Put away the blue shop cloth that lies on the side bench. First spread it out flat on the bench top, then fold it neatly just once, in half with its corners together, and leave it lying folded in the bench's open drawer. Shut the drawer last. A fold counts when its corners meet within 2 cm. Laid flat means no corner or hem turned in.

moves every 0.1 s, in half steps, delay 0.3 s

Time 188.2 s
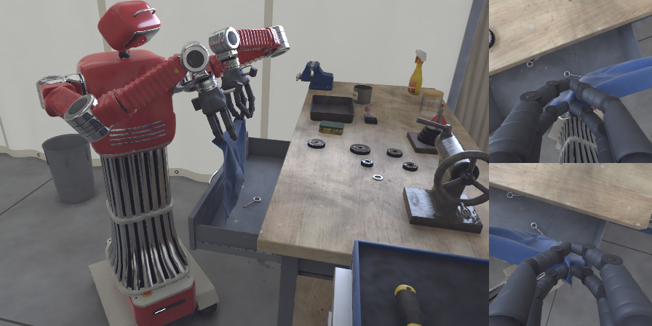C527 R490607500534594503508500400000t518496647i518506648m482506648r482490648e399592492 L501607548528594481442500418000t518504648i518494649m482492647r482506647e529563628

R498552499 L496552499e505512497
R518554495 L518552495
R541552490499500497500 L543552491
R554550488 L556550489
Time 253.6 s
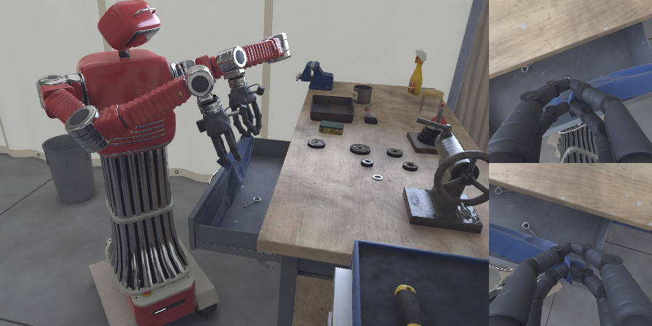C527 R494622497534594503508500400000t518496647i518506648m482506648r482490648e398599492 L508621544528594480442500418000t518504648i518494649m482492647r482506647e531569628

hold
hold
hold
hold
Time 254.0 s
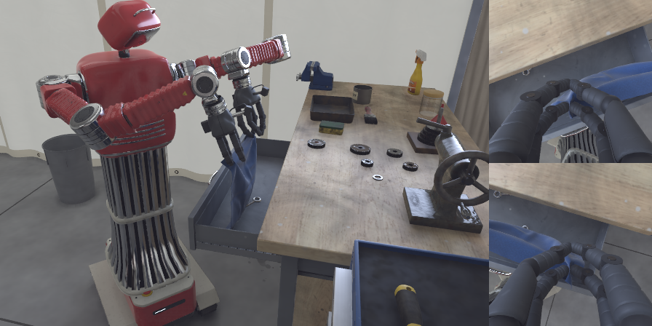C527 R496622497534594503508500400000t518496647i518506648m482506648r482490648e400598494 L511621544528594480442500418000t518504648i518494649m482492647r482506647e531570629

hold
hold
hold
hold
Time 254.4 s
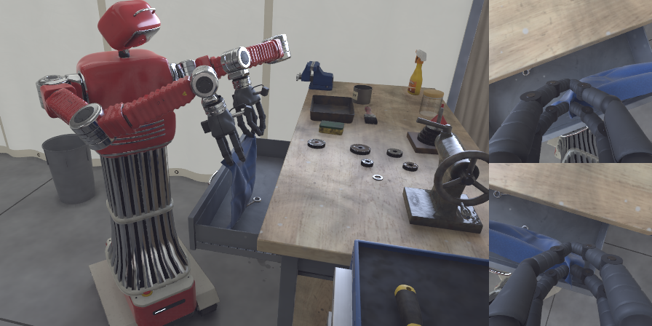C527 R496622496534594503508500400000t518496647i518506648m482506648r482490648e400598494 L511621544528594480442500418000t518504648i518494649m482492647r482506647e531570629

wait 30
R498496499
R494488500 L492490504
R489478503 L486482506
R482478505 L477480507
